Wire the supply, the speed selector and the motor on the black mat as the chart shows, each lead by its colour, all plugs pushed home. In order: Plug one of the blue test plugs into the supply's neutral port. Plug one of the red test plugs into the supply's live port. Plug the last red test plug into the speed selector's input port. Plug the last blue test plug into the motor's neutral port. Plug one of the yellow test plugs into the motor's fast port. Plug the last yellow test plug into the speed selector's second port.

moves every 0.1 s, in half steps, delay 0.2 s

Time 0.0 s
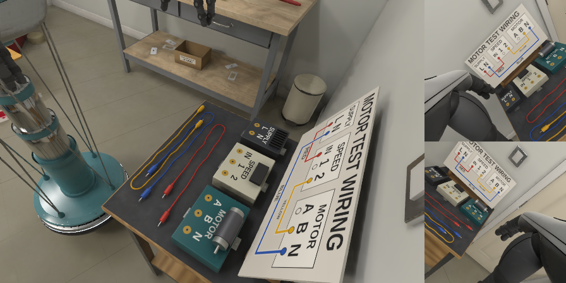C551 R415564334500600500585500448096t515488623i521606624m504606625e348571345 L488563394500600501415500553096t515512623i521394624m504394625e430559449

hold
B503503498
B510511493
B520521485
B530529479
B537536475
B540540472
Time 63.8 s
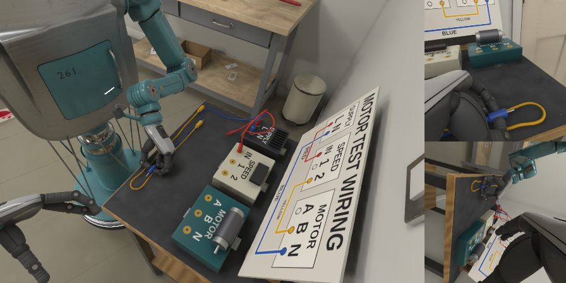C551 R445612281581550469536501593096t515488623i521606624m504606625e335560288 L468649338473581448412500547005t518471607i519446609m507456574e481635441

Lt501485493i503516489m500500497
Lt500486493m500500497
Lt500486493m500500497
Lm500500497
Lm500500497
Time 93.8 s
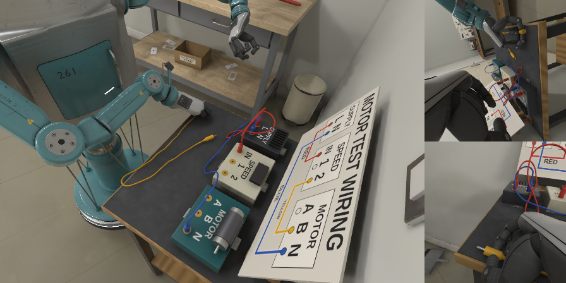C551 R500649404530581551586500449000t518535605i520557608m506544568e420615334 L541607428566549443566500575012t517472606i517434608m506456574e473575517

Rm500500497
hold
Rm500501498
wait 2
R500498500
R500494500
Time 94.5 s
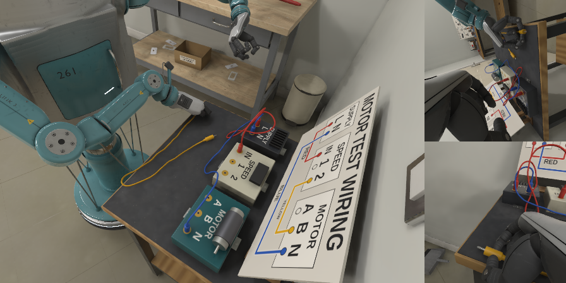C551 R500649404530581551586500449001t518534606i519557607m506545563e420615334 L541607428566549443566500575012t517472606i517434608m506456574e473575517

R500486500
R500480500
R500474500
R499468501
R499472501
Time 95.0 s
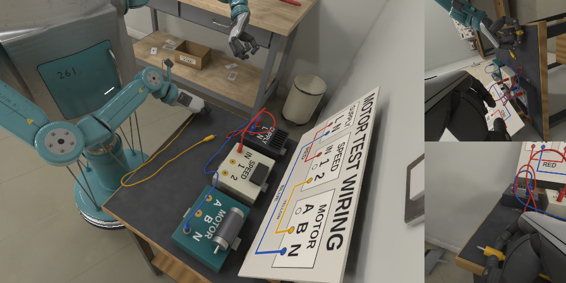C551 R500645404530581551586500449001t518534606i519557608m506545563e421614333 L541607428566549443566500575012t517472606i517434608m506456574e473575517

R499480501
R501488501
hold
hold
hold
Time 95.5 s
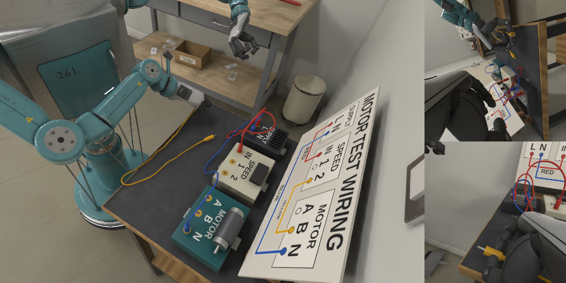C551 R500640405530580551586500449001t518534606i519557608m506545563e422612333 L541607428566549443566500575012t517472606i517434608m506456574e473575517

R500488500492498500500
R503474500483494502500e524468502
R502452496471490504500e537444502
R499436487460486504500e542430502
R499430463453484505500t501506497i501493497e534422490
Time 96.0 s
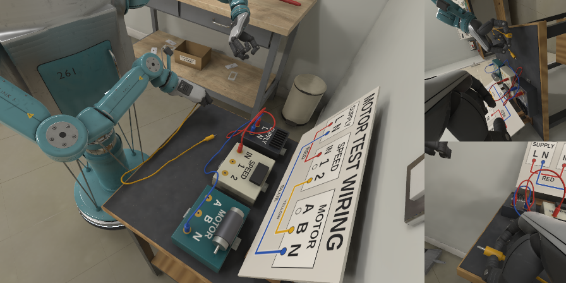C551 R500633403527588539589494454001t518534606i519557608m506545563e427606333 L541607428566549443566500575012t517472606i517434608m506456574e473575517

R501434436449484506500i501494497e527404470
R503436411449484506500i501493497e515392454
R502438395450482508500t501508496i502492495e498402445
R504440388450482508500t501509496i502490495e487418444
R504442385449484506500t501508496i502491495e480426448
